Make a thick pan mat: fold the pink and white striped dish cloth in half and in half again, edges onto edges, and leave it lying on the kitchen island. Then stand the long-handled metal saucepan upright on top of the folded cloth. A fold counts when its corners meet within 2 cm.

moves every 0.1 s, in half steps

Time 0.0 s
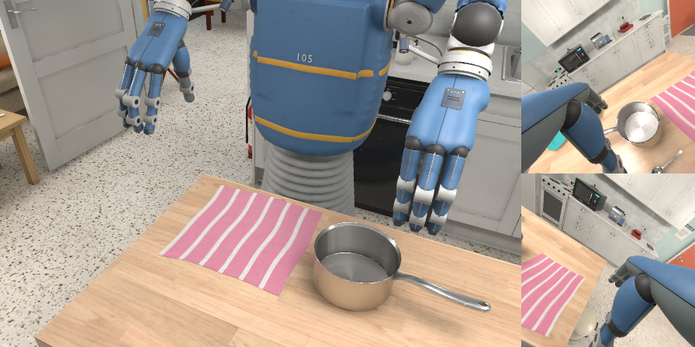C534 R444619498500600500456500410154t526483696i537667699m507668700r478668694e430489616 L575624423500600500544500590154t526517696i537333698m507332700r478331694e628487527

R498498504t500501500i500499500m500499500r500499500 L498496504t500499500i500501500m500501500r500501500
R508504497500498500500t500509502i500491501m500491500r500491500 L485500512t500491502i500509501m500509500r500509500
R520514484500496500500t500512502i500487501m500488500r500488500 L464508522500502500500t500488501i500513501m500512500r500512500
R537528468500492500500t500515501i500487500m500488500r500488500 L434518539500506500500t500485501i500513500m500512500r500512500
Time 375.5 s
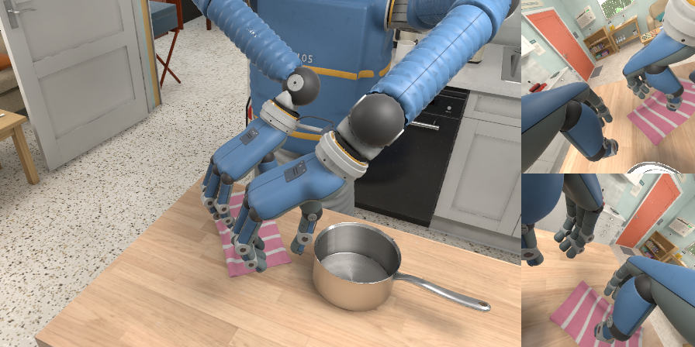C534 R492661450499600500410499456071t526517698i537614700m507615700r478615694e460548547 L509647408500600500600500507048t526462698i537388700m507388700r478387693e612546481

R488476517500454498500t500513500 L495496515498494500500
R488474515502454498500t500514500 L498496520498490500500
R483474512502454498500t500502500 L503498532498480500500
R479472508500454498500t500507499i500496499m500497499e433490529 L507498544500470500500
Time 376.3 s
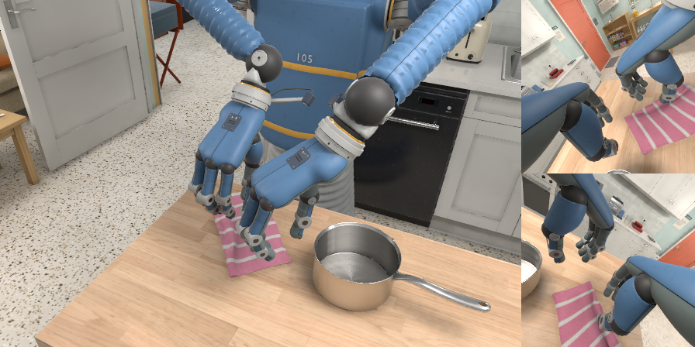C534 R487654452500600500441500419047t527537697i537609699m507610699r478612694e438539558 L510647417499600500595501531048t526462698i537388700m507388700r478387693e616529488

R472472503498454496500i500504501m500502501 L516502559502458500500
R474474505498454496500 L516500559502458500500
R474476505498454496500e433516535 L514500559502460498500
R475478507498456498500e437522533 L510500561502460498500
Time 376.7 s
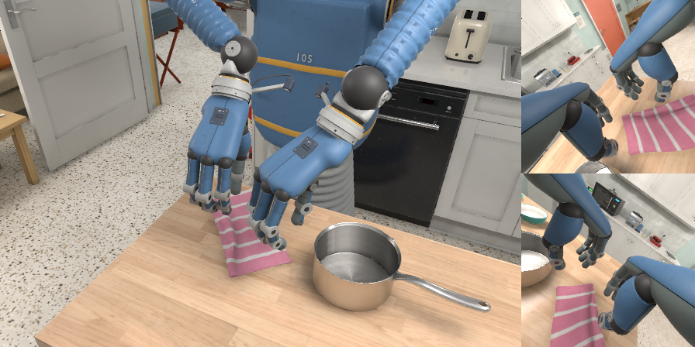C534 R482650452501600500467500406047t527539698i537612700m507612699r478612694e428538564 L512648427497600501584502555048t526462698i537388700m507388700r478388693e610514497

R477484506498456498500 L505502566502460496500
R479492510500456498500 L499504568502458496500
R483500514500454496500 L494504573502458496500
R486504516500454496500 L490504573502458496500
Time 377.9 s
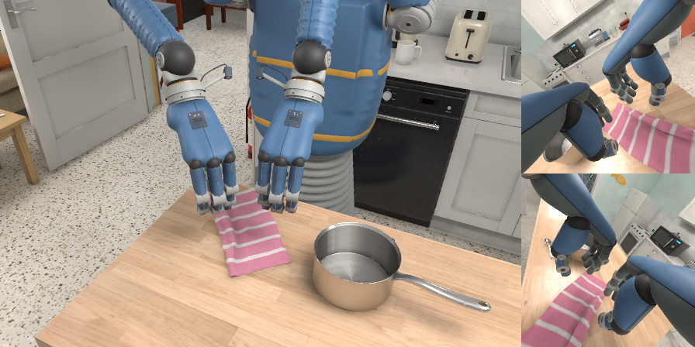C534 R476652457502600501539501408047t527539698i537612700m507612699r478612694e406555575 L509652457496600500530501596049t526462698i537388700m507388700r478388693e549498548

R503512506498486498500 L489516527502486498500e473522507
R506510503498490500500 L494512521502490498500e489514491
R506508503500490500500 L496510519502490500500e492512485
R505508506500490500500 L496510519502490500500e492514485
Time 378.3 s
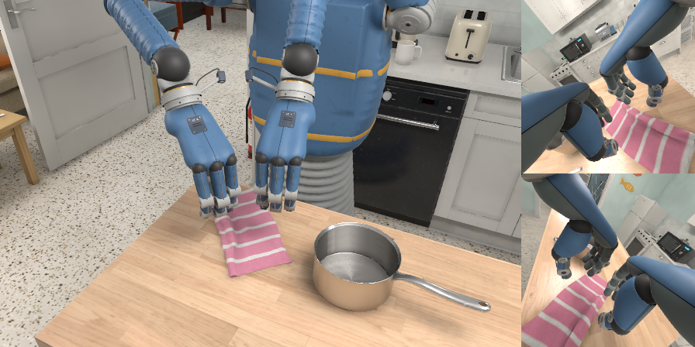C534 R476655458503600501548499412047t527539698i537612700m507612699r478612694e405559576 L507655461497600499520501598049t526462698i537388700m507388700r478388693e547499550

R501508506500490500500 L496510519502490500500e487516489
R501510506500490500500 L498510518502490500500e483518496
R503510506500488500500 L496512519500490500500e480518498
R505510506500486500500 L496514521500486500500e479520496
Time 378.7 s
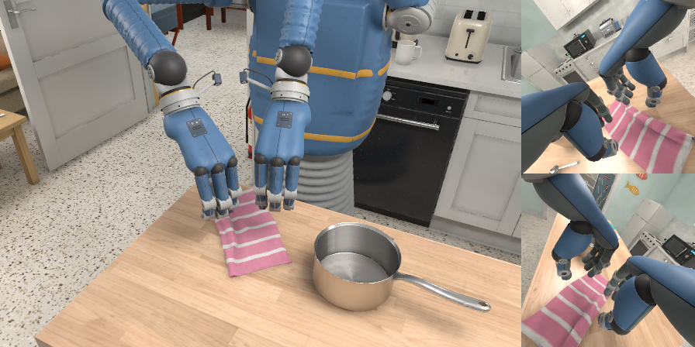C534 R476657458503600501552499415047t527539698i537612700m507612699r478612694e404562576 L506657464497600500515501599049t526462698i537388700m507388700r478388693e547499549

R505512508500484500500 L496516523500486500500e479520494
R505510506 Le483518494
L501506512
hold
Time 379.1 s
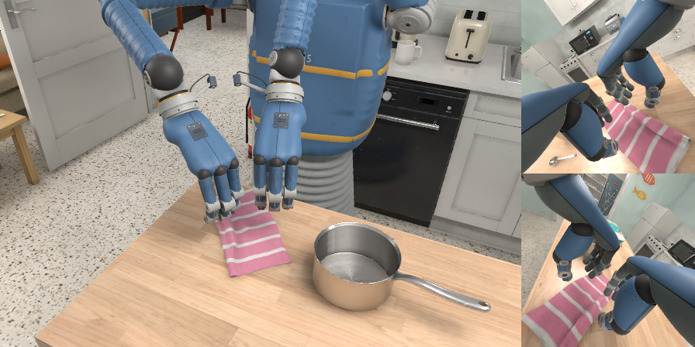C534 R476659459503600501559499419047t527539698i537612700m507612699r478612694e404566575 L505659467498600499507501600049t526462698i537388700m507388700r478388693e545500549

hold
hold
hold
hold
hold
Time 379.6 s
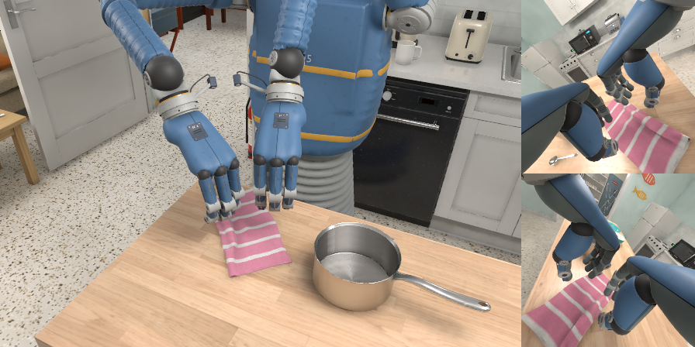C534 R476659459503600501559499419047t527539698i537612700m507612699r478612694e404566575 L505659467498600500508500600049t526462698i537388700m507388700r478388693e545500549

R504498502
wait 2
R508508501 L504510502
R514538501502498502500 L498540498502502500500
R518572502502496502500 L494572497
R520598502 L489596495502502502500
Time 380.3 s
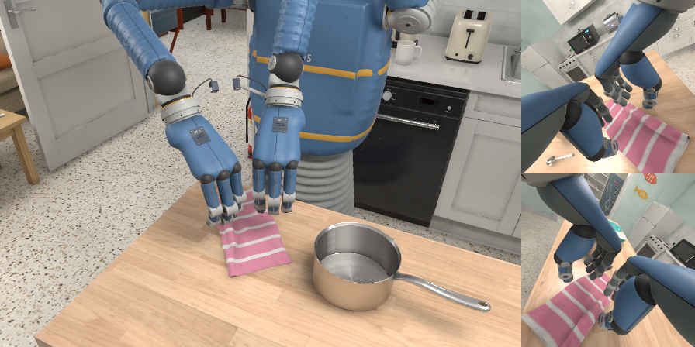C534 R477664459502600502559500419047t527539698i537612700m507612699r478612694e405568574 L504664467498600501508500600049t526462698i537388700m507388700r478388693e544503545

R516594500500496502500 L491594495500502502500
R510566503 L496566498
R507536505 L500536502
R505514506 L502514504
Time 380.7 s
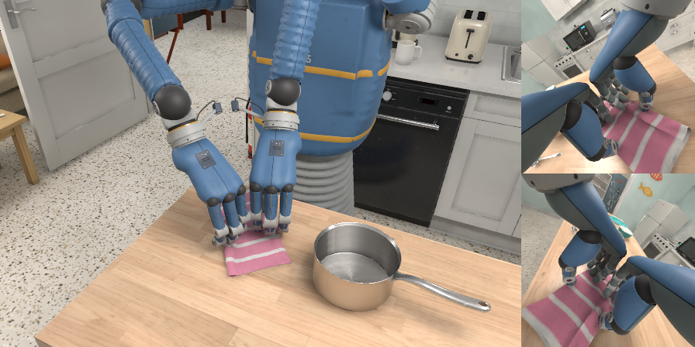C534 R479676458502600503561501420047t527539698i537611700m507611699r478612694e407573571 L503676466498600501509499600048t526462698i537388700m507388700r478388693e543511535

L503510506
R503508506t500499500 L502506504
Rm500501501
hold
Rm500502501
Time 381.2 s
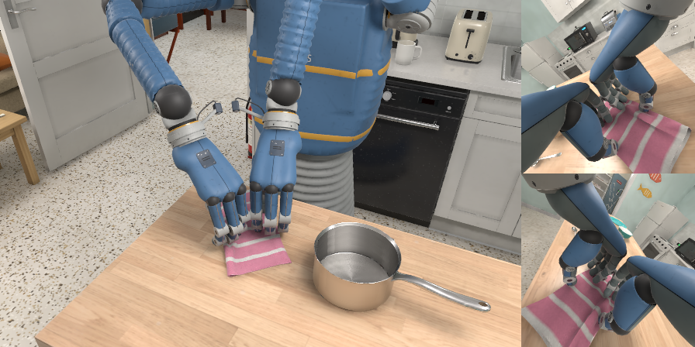C534 R479676459502600501561500420047t526538698i537611700m507611699r478612694e407573571 L503676466497600500509500600048t526463698i537388700m507389699r478388693e543512534

Li499500500m501499501
Rt500499501i500501500 Lt501499500
hold
Ri500502500 Lm500498501
Rt500502500i500499500m500499501r500497500 Lt501497500i500502500m500501501r500502500
R500506504t500505500i500496500m500496500r500495500 L502504504t500494500i501505500m500504500r500504500
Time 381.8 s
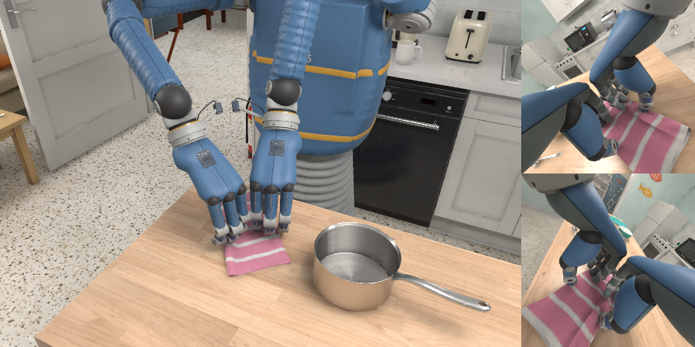C534 R479676459501600502561500420046t526539698i537611700m507610699r478611694e407573571 L503676466497600500509500600046t527461698i536389700m508389699r478389693e543512534

R500506504500500498500m500495500r500495500 Lr500504500
R498506504t500505500i500495500m500495500r500495500 L505504506t500495500i500505500m499504500r500504500
R498506504t500505500i500495500m500496500r500495500 Lt500495500i500505500m499504501r500504500
R498506504t500505500i500495500m500495500r500495500 L507504505i500505500m500504501r500504500
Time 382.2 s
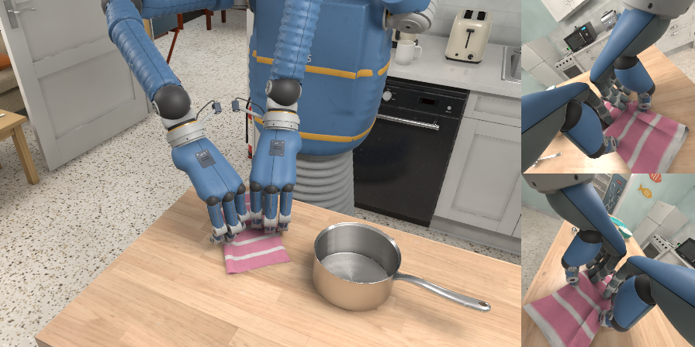C534 R479676459502600502561500421035t527544698i537605700m507604699r478604694e407574571 L503676466497600500509500600033t527455698i537395700m507395699r478394693e544512534

Rt500505500i500495500m500496500r500495500 Lt500496500i500505500m500504501r500504500
R498504502t500505499i500495500m500496500r500495500 L509506505t500496500i500505500m500505500r500504500
Rt500506499i500495500m500496500r500495500 Lt500495500i500506500m500505500r500504500
R498504502i500495500m500496500r500495500 L509506505t500495500i500506500m500505500r500504500
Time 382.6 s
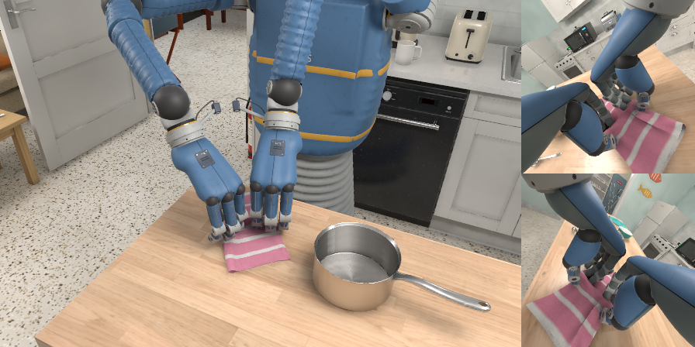C534 R479676459503600502561500421024t527550698i537600700m507599699r478597694e407574571 L503676466497600500509500600023t527450698i538401700m507401699r478399693e544512533

R496504502i500494500m500496500r500495500 Lt500495500i500507500m500504501r500504500
Rt500503500i500494499m500496500r500495500 L509506507t500495500i499507499m500504500r500504500
R494506503i500498499m500496500r500495500 L511506507t500495500i499508499m500505500r500504500
Rt499503500m500496500r500495500 Lt499495500i499508499m500505500r500504500
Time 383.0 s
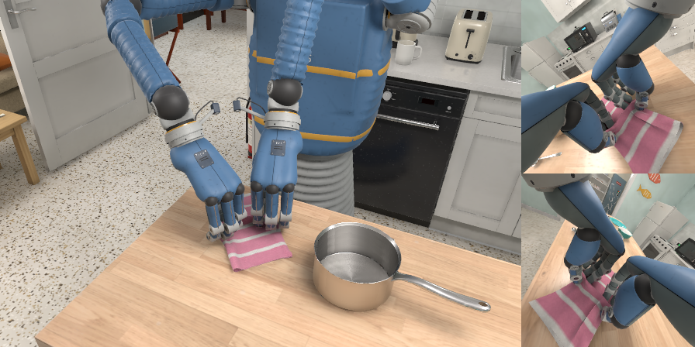C534 R478676459503600502561499421015t527554697i537596699m507594699r478591694e406574572 L503676466497600500509500600010t527443698i537408700m507408699r478405693e545511533

Rt499503500m500496500r500495500 Lt499495500i500506500m500504501r500504500
Rt499503500m500496500r500495500 Lt499495500i500506500m500504501r500504500
Rt499503500i500501500m500496500r500495500 Lt500495499i500507499m500504500r500504500
Rt499503500m500496500r500495500 L507506505t500494499i500508499m500505500r500504500
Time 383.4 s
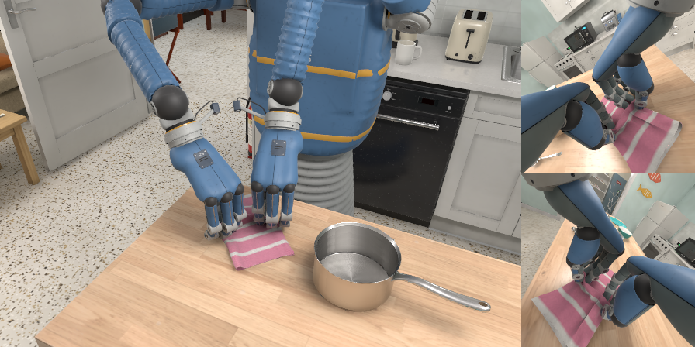C534 R478676459503600502561500421010t527557697i537597699m507589699r478585694e406574572 L504676466497600500509500600000t527439698i537414701m507413699r478410693e545511533

Rt499503500m500496500r500495500 Lm500504500r500504500
Rt499503500i500501500m500496500 Lt500499500i500502499m500504500r500505500
Rt500503500m500496500 Lt500497499i500503499m499500500r500505500
Rt500504500m500495500 Lt501487496i499510497m500502499r500506500
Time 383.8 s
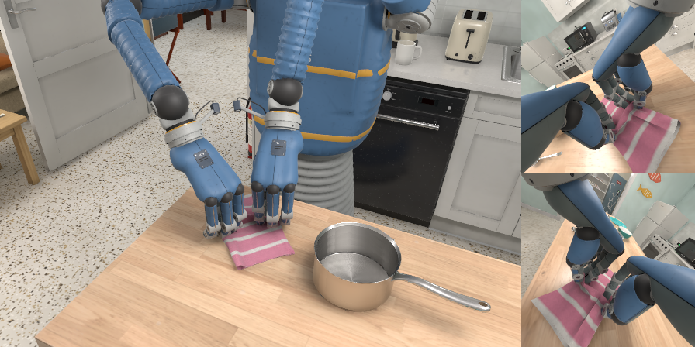C534 R478676459503600502561500421006t527560698i537597699m507586700r478580694e406574572 L504676466497600500509500600000t527439699i537415701m507416699r478416694e545511533

Ri500502501m500499500 Lt502475491i499517494m500505497
Rt500504501m500501500 Lt504466487i498523491m501508496
Rt500504500
Rt500505500 Lt504466487
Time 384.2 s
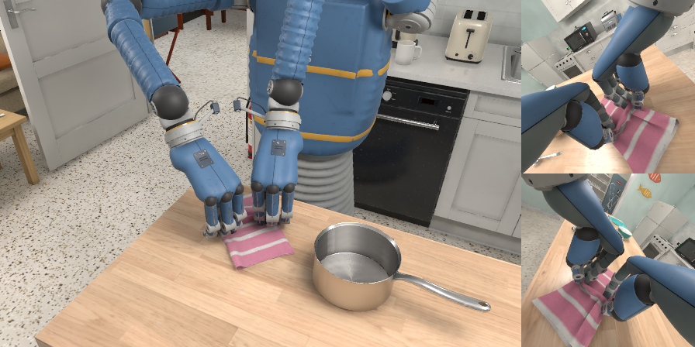C534 R478676459503600502561500421002t527564698i537599700m507586700r478580694e406574572 L503676466497600500509500600000t525438698i536415701m507418698r478419694e545511533

Rt499506500
hold
Rt500510496i499492498m500495498r500505500 Lm500506497
Rt502522491i499485496m500491497r500504500
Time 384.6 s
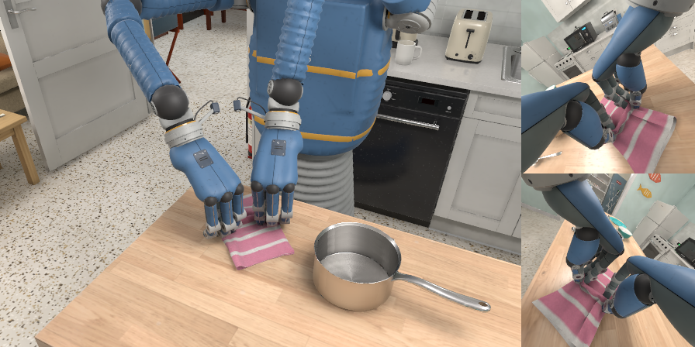C534 R478676459503600502561500421000t527569698i537595699m507586700r478583694e406574572 L503676466497600500509500600000t525438698i535415701m507418698r478419694e545511532

Rt503531486i499481494m501488495 Li500524491
hold
hold
Lt505465486m501506497
R500496504 L506496503e499506494
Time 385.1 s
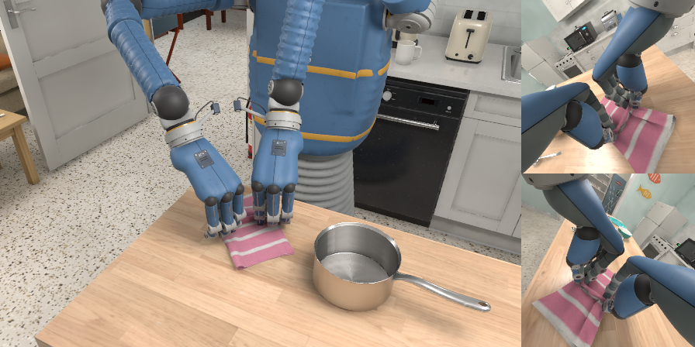C534 R478676459503600501561499421000t528570697i537594699m507585700r478584694e406574572 L504676466497600500509500600000t526438698i537415701m507419698r478419694e545511532

R502478504 L504478504e513492493
R504452504 L504452502e535474490
R504422504500502502500 L504422502500502500500e559456488
R507398505500504502500 L504402504500504500500e581444484
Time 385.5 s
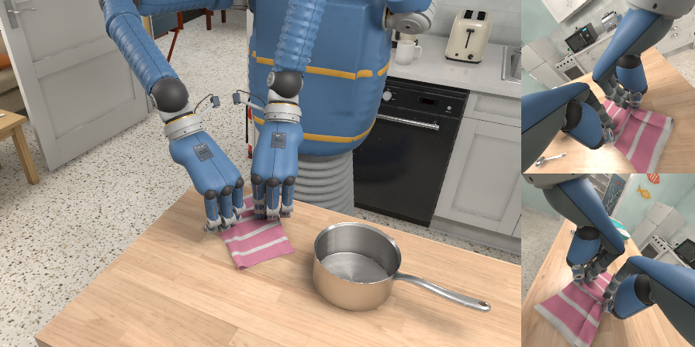C534 R478670459502600501560500420000t528570697i537594699m507585700r478584694e406571573 L504669466497600500509500600000t526438698i537415701m507419698r478419694e550507532

R505390508 L504394504e598444474
R503392512502506502500 L503394508502508500500e600448473
R500400522502510500500 L501402512502512500500
R496410537502516500500 L498410522502518500500
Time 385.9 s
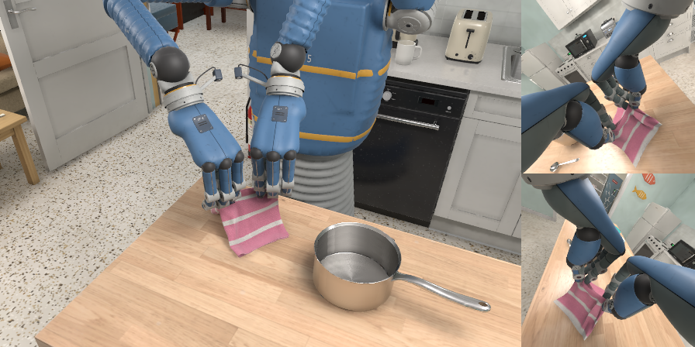C534 R478654461502600502557500418000t528570697i537594699m507585700r478584694e405560575 L504653467497600499514501599000t526438698i537415701m507419698r478419694e565497531

R492420559502522500500e481426546 L494420537502524500500
R488428576500528500500e478422557 L491428549502528502500
R489432586502532500500e478420563 L492434557502532500500
R488440582502530500500 L491442553502530500500
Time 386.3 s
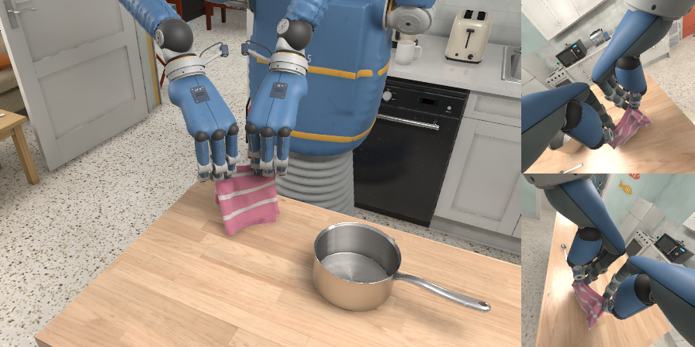C534 R476642472503600500544499410000t528570697i537594699m507585700r478584694e401546585 L502642474497600500528500596000t526438698i537415701m507419698r478419694e574489536

R491452567502524500500 L495454545502526500500
R495466549504516502500 L497468530502518500500
hold
R501492512 L501492508
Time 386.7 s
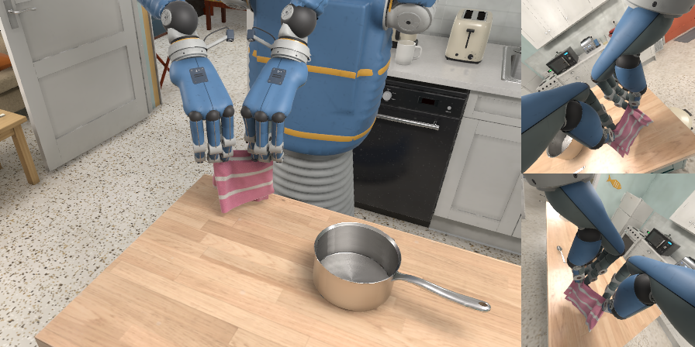C534 R475637479503600500535499406000t528570697i537594699m507585700r478584694e399537593 L501637479498600501538500593000t526438698i537415701m507419698r478419694e579485539

hold
hold
hold
hold
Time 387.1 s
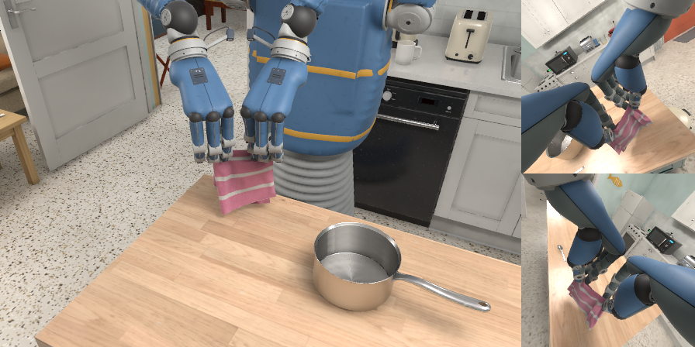C534 R475637480502600502535501406000t528570697i537594699m507585700r478584694e399537593 L501637479498600502538499593000t526438698i537415701m507419698r478419694e579484540

hold
L504500502
L506500499
hold
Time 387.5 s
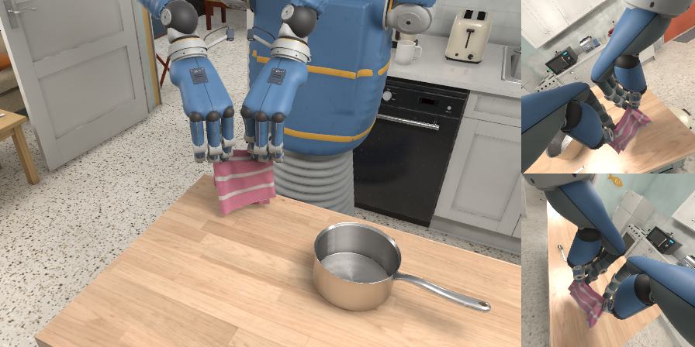C534 R475637480502600502535501406000t528570697i537594699m507585700r478584694e399537593 L501637479498600501538499593000t526438698i537415701m507419698r478419694e579485540

hold
hold
hold
L504498502
